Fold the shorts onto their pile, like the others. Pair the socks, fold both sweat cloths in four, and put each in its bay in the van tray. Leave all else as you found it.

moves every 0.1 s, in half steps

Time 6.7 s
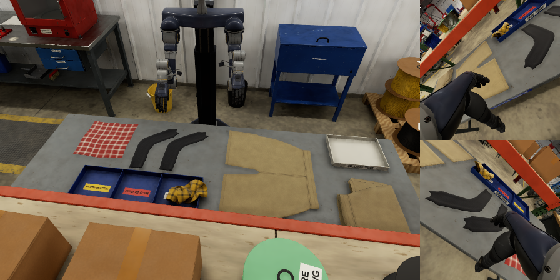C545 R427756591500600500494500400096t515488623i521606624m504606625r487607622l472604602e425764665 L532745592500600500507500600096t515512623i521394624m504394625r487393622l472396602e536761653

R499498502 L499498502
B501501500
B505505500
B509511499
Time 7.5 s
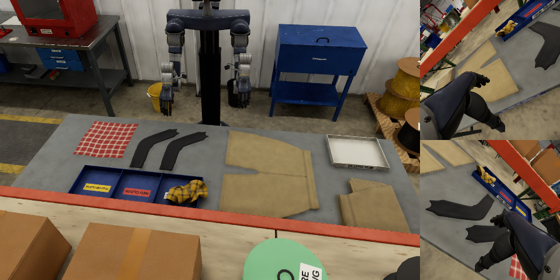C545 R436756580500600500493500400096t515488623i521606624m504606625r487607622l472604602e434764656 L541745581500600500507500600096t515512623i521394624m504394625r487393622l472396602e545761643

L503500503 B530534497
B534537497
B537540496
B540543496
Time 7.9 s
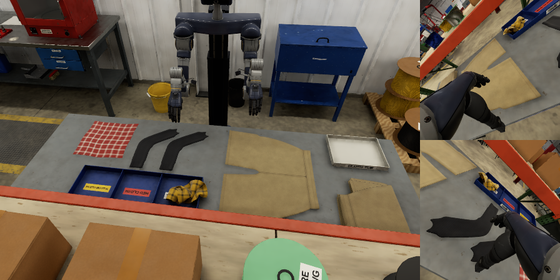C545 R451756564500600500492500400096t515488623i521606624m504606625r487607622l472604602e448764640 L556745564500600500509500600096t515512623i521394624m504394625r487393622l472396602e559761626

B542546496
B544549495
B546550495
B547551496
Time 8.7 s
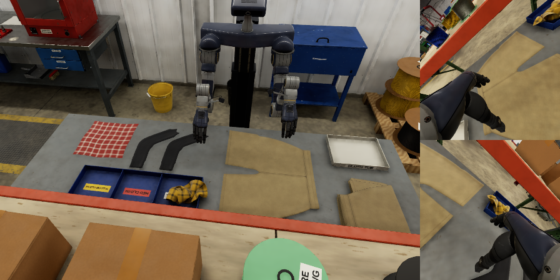C545 R489756520500600500489500401096t515488623i521606624m504606625r487607622l472604602e488764597 L594745517500600500511500599096t515512623i521394624m504394625r487393622l472396602e599761580

B545550495
B544548496
B542545496
B539542496
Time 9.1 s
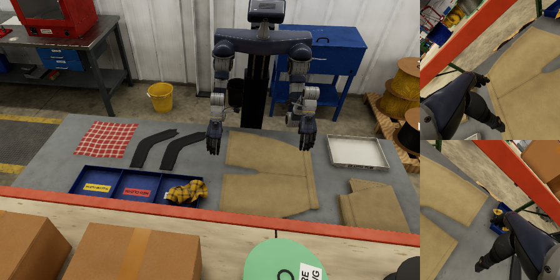C545 R506756499500600500487500401096t515488623i521606624m504606625r487607622l472604602e507764576 L611745495500600501513500599096t515512623i521394624m504394625r487393622l472396602e617761557

B536539496
B532536497
B529532497
B525528497
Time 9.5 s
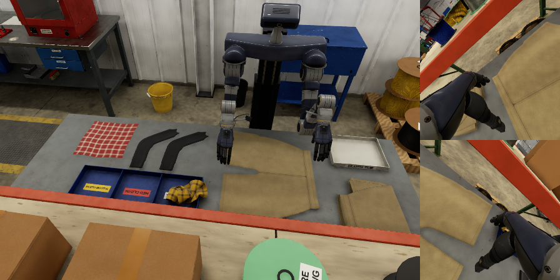C545 R519756484500600500486500401096t515488623i521606624m504606625r487607622l472604602e520764560 L624745479500600500514500599096t515512623i521394624m504394625r487393622l472396602e631761540

B521523498
B517518498
B513514499
B508509499
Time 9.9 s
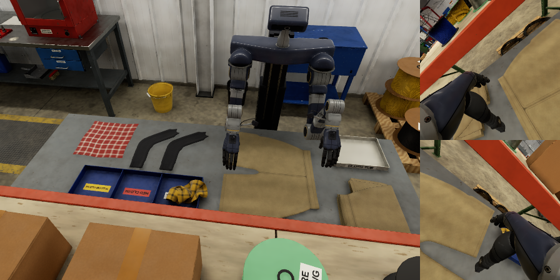C545 R524756477500600500486500401096t515488623i521606624m504606625r487607622l472604602e528764552 L630745470500600501514499599096t515512623i521394624m504394625r487393622l472396602e638761531

hold
hold
hold
hold
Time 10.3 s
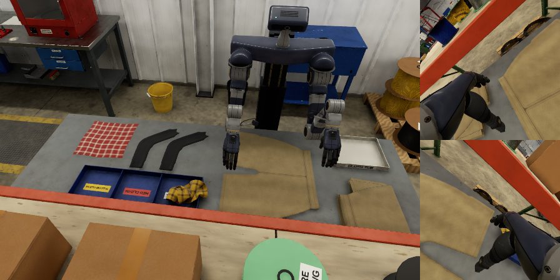C545 R524756477500600500486500401096t515488623i521606624m504606625r487607622l472604602e528764551 L629745471500600500514500599096t515512623i521394624m504394625r487393622l472396602e638761530

hold
hold
hold
hold
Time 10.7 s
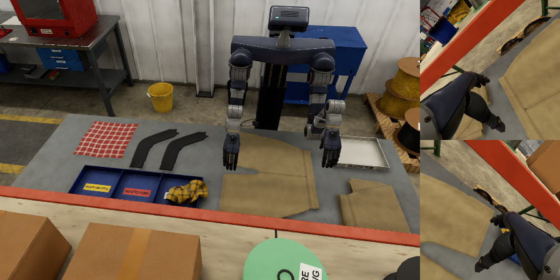C545 R524756476500600500486500401096t515488623i521606624m504606625r487607622l472604602e528764551 L630745470500600501514500599096t515512623i521394624m504394625r487393622l472396602e638761530

hold
R494500477t500501500i500499500r500496500l500497502 L496502486t500499500i500501500r500504500l500503502
R490502449t500510503i500495502m500497501r500494500l500496502 L490508470t500490503i500505502m500503501r500506500l500504502
R482506424t500502501i500498501m500497500r500497500l500498501 L486516456t500497501i500502501m500503500r500503500l500502501
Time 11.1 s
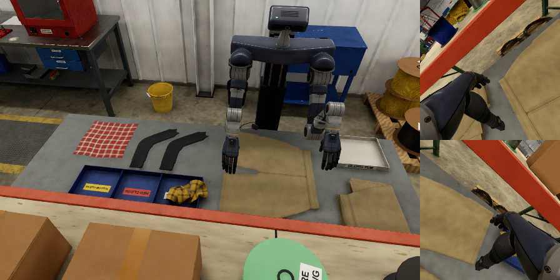C545 R523756471500600500486500401096t515490624i521604625m504606625r488603622l472602604e527762548 L628746467500600501514500599096t515510624i521396625m504394625r488397622l472398604e638761529

R478510410t500509501i500491501m500489500r500493500l500494503 L485524452t500491501i500509501m500511500r500508500l500506503
R478512410t500510499i500488500m500489499r500488500 L485528452t500490499i500512500m500511499r500512500
R480516419t500511500m500489500l501494503 L486530454i500511500m500511500r500512500l501506503
R481520428t500510499i500491499m500488500r500488500l501492503 L488534457t500491499i500509499m500512500r500512500l501508503
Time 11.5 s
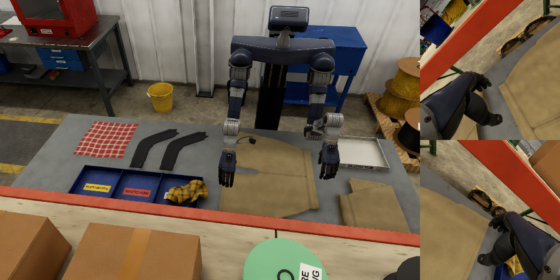C545 R518760449500600501486501401073t515504624i521591625m504592625r488590622l472595607e525755537 L625753454500600501514499599073t515497624i521410626m504408625r488410622l472405607e637760528

R485522431t500505500i500498500m500497500r500495500l501493503 L489538459t500495500i500502500m500503500r500505500l501507503
R488524434t501520499i500490500m500494499r500495500l500492502 L490542462t501480499i500510500m500506499r500505500l500508502
R488526440t500506500i500493500m500494500r500495500l500492501 L490544464t500493500i500506500m500506500r500505500l500508501
R490528449t500504500i500489500m500488500l500491500 L491544466t500496500i500511500m500512500l500509500
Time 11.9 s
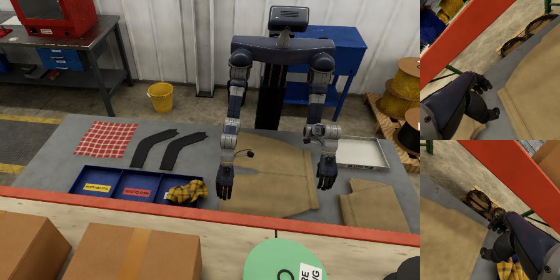C545 R515766435500600501486501401050t515517624i521581625m504583625r488583622l473582611e524749531 L622763445500600501514499599051t516483624i521419626m504417625r488418622l473418611e637760529

R492532456t499502500i500495500m500490500r500495500 L494546471t499499501i500505500m500510501r500505500
R492534462t500503500i500495500m500495500r500495500l499498498 L495548474i500505500m500505500r500505500l499502498
R493538467t500503500i500497500m500497500r500495500l499501499 L495548476t500497500i500503500m500503500r500505500l499499499
R495542474t501507499i500495499m500498500r500496500l500498500 L494550479t501494499i500505499m500503499r500504500l500502500
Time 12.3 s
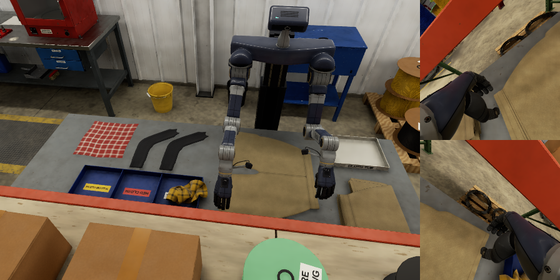C545 R513775426500600501486501401042t515519624i521575625m504575625r488577622l472579609e524744527 L621774439500600501514499599042t515482625i521425626m504425625r488423622l472421609e637761530

R497546480t501514498i500491499m500495500l500498500 L495554482t501488498i500508499m500505499l500502500
R498550485t500501500i500499500m500499500 L497556489498498499500t499500500i500499500m499500500
R499552489t499495501i500503501m500501500 L500552494t499504501i500497501m500499501
R499542496 L501540496
